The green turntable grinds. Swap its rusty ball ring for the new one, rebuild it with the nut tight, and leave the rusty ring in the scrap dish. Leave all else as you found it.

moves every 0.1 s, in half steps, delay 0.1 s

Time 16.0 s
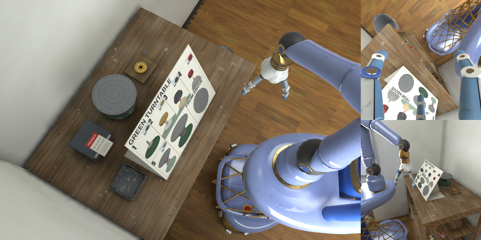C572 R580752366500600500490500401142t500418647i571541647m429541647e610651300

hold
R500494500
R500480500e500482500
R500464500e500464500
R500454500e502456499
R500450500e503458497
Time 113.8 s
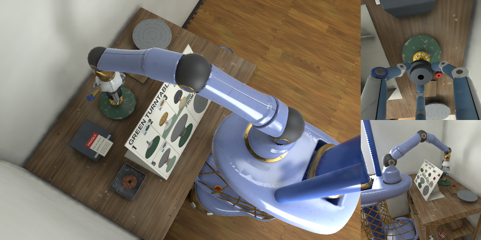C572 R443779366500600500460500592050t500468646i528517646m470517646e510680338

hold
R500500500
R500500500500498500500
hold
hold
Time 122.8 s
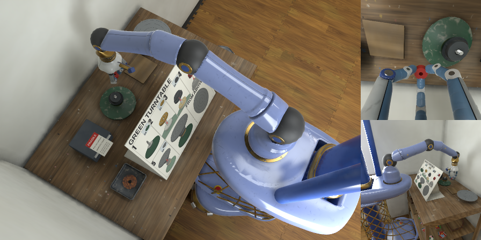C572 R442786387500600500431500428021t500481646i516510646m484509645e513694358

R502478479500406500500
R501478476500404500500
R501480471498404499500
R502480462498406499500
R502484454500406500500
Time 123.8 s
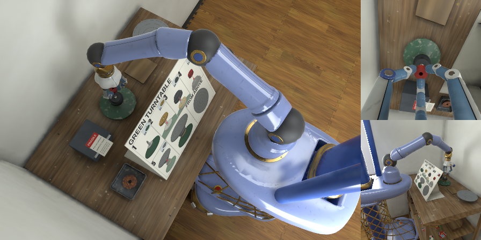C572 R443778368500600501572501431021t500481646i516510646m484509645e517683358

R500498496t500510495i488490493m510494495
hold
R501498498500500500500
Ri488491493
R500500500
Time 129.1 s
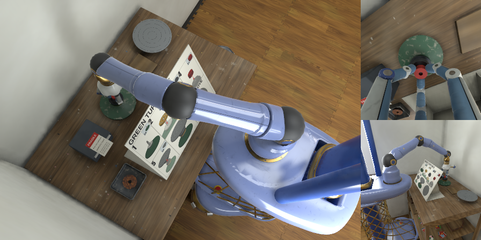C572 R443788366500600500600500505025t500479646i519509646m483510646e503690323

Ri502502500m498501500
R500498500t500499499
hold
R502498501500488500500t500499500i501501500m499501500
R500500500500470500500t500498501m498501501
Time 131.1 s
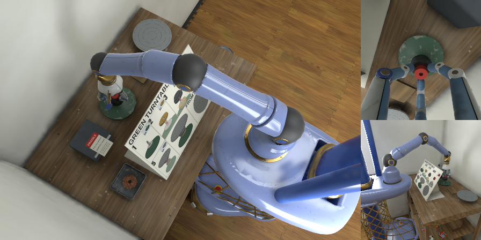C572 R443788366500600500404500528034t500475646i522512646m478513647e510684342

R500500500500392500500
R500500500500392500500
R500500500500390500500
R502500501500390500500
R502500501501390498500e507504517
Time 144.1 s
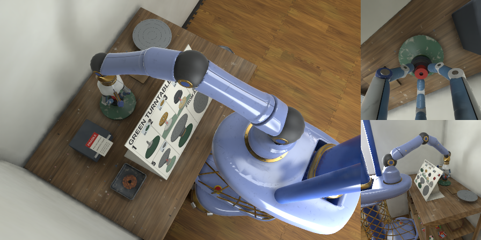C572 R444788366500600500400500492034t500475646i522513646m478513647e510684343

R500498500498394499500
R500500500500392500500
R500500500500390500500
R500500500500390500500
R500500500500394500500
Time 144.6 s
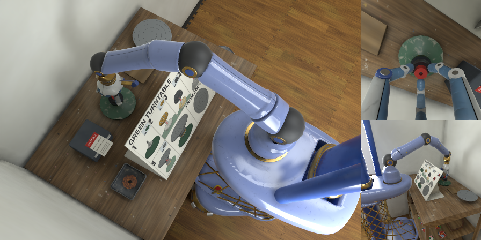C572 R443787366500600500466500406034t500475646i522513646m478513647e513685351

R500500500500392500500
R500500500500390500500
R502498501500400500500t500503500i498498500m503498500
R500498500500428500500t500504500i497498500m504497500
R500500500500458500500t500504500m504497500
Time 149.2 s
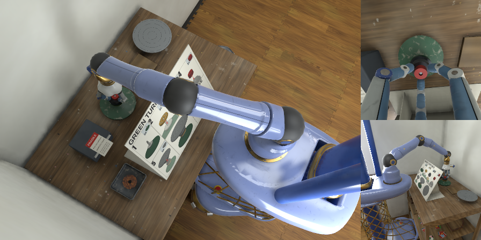C572 R443788366500600500582500558034t500475646i521513647m478512647e504688327

R502498501500394500500
R502498501500394500500
R500500500500394500500
R499500502500394500500
R500498500500396500500
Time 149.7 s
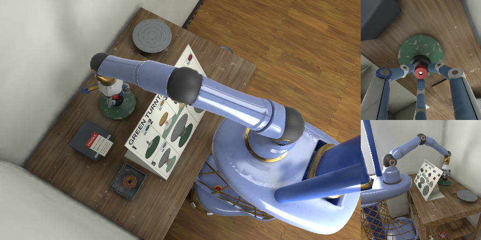C572 R443788366500600500494500600035t500475646i522513646m478513647e506686333

R500498500500396500500
R500500500500394500500
R502502501498394499500
R502500501498394499500
R500500500500396500500
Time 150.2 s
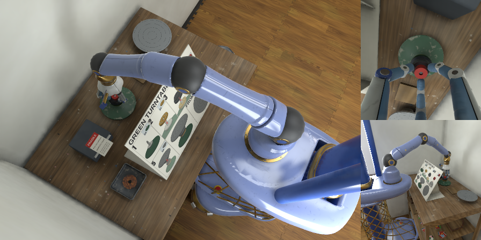C572 R443788366500600500412500548035t500475646i522513646m478513647e509684340

R500500500500396500500
R500500500500394500500
R500500500500394500500
R500498500500394500500e505502516
R500498500500394500500e505502516
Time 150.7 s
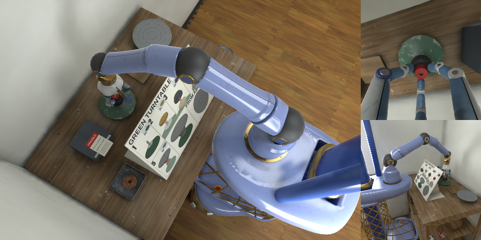C572 R443788366500600500412500452035t500475646i522513646m478513647e511684346

R500500500500396500500e509502523
R500500500500396500500
R501500498500396500500
R501498498500396500500
R500498500500396500500
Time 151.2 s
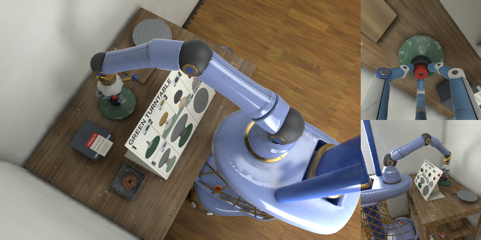C572 R443788366500600500493500400035t500475646i522513646m478512647e513686353

R499500502500394500500
R502500501500394500500
R502500501500404500500t500504500i496498500m504498500
R500500500500432500500
R500500500500460500500t500504500i496498500m504497500
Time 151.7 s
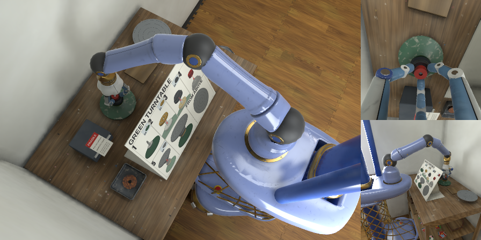C572 R443788367500600500573500431029t500477646i520511647m481511647e515688358

R501498498t500504500i496498500m504497500
R501500498500504500500t500504500i496498500m501500500
R500500500500526500500t500501500i498499499m503499499
R502500501500550500500t500506497i492495496m509495495
R500500500500576500500t500510495i487493493m514491492
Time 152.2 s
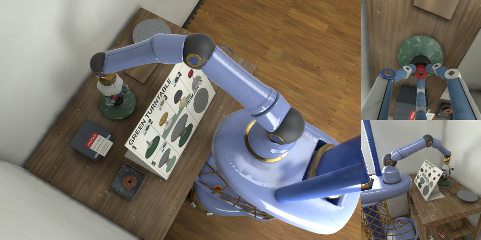C572 R443788366500600500564500423024t500480646i517509646m482511647e515687357

R500500500500594500500t500512494i484492492m517489491
R499498502500602500500t500513494i483492491m517488490
R500498500500600500500t500514493i481492489m518487489
R500498500500602500500
R500498500500604500500
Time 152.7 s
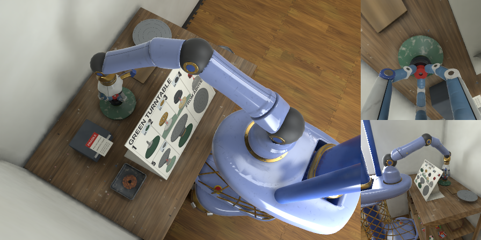C572 R443788366500600500476500403021t500481646i516508646m484510646e513685352

R500496500502602501500m518487489
R500496500500602500500
R500498500500602500500
R500498500500600500500
R500498500500602500500
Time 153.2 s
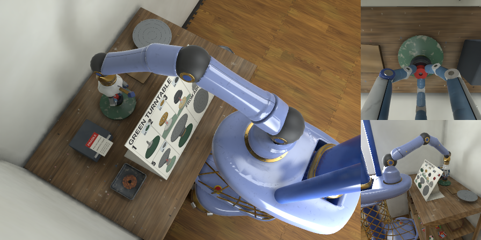C572 R443788366500600500406500466021t500481646i516508645m484510646e511684345

R500498500500602500500
R500498500500602500500i481493490m517486489
R501498503500602500500
R502498501500602500500
R502498501500600500500
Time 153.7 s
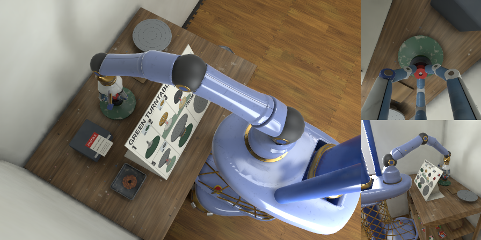C572 R443788366500600500419500558021t500481646i516509645m483509646e508684339

R502498501500602500500
R503498499500600500500
R503498499500592500500
R502498501500580500500
R502498501500572500500
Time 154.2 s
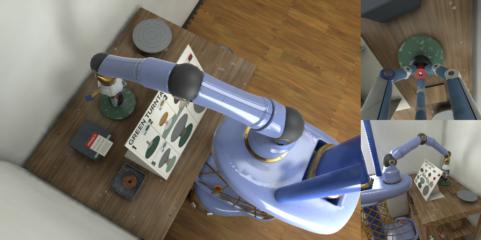C572 R443788366500600500494500600021t500481646i517508645m484510646e506686333

R500498500500564500500
R500498500500558500500i479496490m515484489
R500498500500550500500m514482489
R500498500500542500500
R500498500500530500500i477498489m512481489
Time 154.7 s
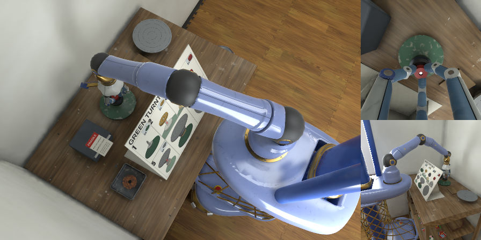C572 R443788366500600500543500590022t500481646i518506646m486512646e505687330

R500498500500516500500
Ri477500490m511478489
Ri477501490m511477489
hold
R501498498500508500500i477503490m511476489
R501498498500526500500
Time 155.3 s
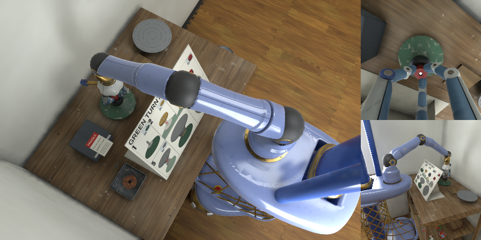C572 R443788366500600500549500587021t500481646i517505645m486513646e505687330

R503498499500538500500
R503498499500538500500t501514493i476505491m511475488
R501498498500530500500
R501498498500518500500
hold
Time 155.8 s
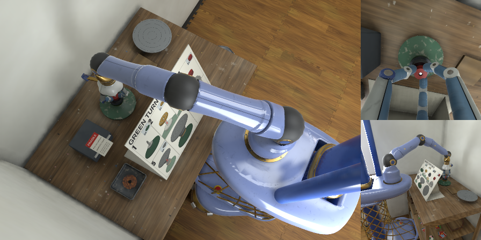C572 R443788367500600500570500571021t500481646i516508646m487514646e504688328

hold
Rt501509496i489497495m508485493
R501498498t500502499i498500499m501497499
Rt500499500i500501500m499500500
Rt500499500i500502500m497500500
R500498500t500498500i500502500m497499500
Rt500497500i501502500m497500500
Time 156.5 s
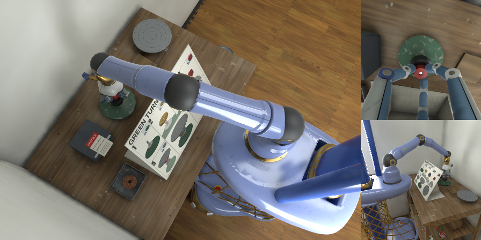C572 R443788366500600500572500570026t500478646i518509646m486516646e505688328

Rt500494500i505505499m492501500
Ri506504500m491500501
Rm493499501
Rt500499501m496498501
hold
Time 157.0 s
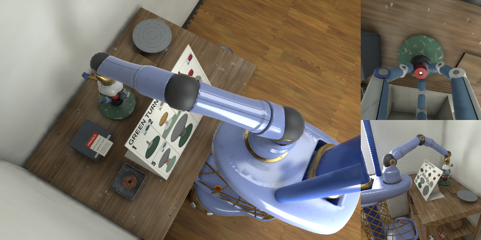C572 R443788366500600500572500569039t500472647i524514646m476514647e505688328

Rm499499500
R500494500
R502484501
R502472501t500499500
R502460501
R503458511
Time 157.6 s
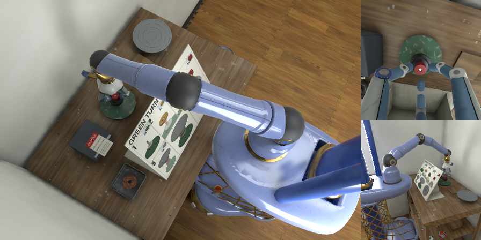C572 R443783367500600500572500570040t500472647i524514646m476514647e505686328

R512472529500502500500
R521490550500504500500t500496500i504502500m496502500
R530502572500504500500t500491500i509505500m491505500
R538510587500506500500t500486500i513508500m487507500
R542514592500506500500t500483500i515509500m485509500
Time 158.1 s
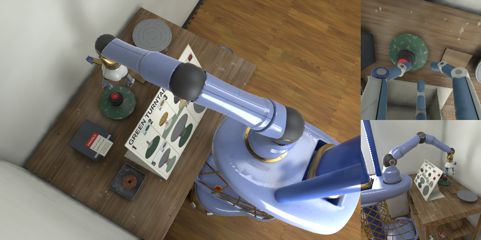C572 R450780382500600500574501567057t500463647i531518646m469518647e508683336

R543514590500506500500t500482500i516509500m484509500e505518547
R540512588500506500500t500482500i516509500m483510500
R537512589503506499500t500482500i516510500m483510500
R540514591501506498500t500482500i516510500m483509500
R540514591500506500500t500482500i516510500m484509500
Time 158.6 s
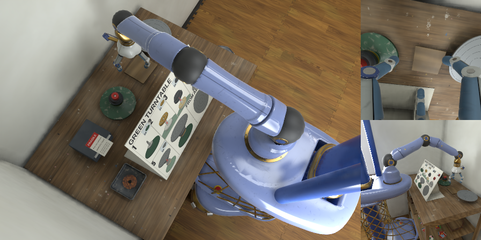C572 R461783407500600500578500563113t500435647i555532647m444532647e510690351

R542514592502506501500t500485500i516509499m484509499
R543514590502506501500t500485497i516509496m485509496
R540512588502506501500t500486493i516509492m485509492
R538510587500506500500t500481489i516509489m485509489
R536510582500506500500t500479486i517510488m483510488
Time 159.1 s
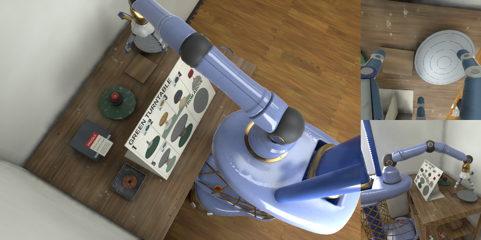C572 R472787432501600500582500558142t500410641i579546640m421546641e517701368

R530510568501504503500t500483488i513507490m487508490
R520510544t500491493
R509506521502502501500t500498497
R503504508
hold
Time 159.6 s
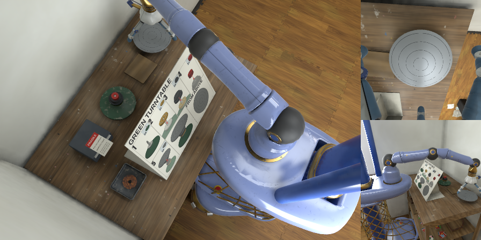C572 R477789442500600500583500556142t500394630i591552632m408554631e522710377

R499500502i502501499
hold
hold
hold
R501512498
R501528498
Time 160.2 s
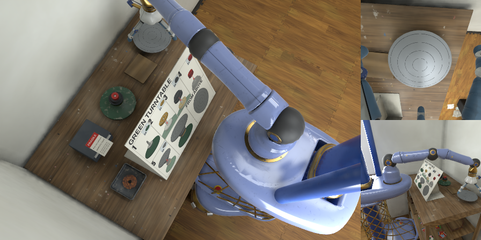C572 R477789443500600500583500556142t500394629i593553631m408554631e522711377

R498548499
R498558499
R498548499
R498530499
R500514500
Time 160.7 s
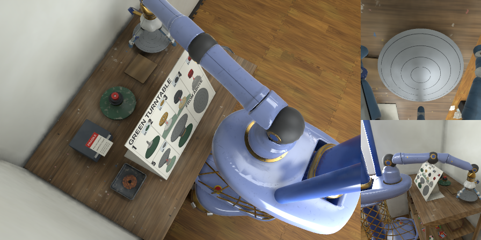C572 R476801442500600500583500556142t500394629i593553631m408554631e522718378

hold
hold
Rt500503503i498499501m503498502
Rt500505504i496498502m505497503
Rt500505504i496498502m505497503
Rt500505504i495498503m504497503
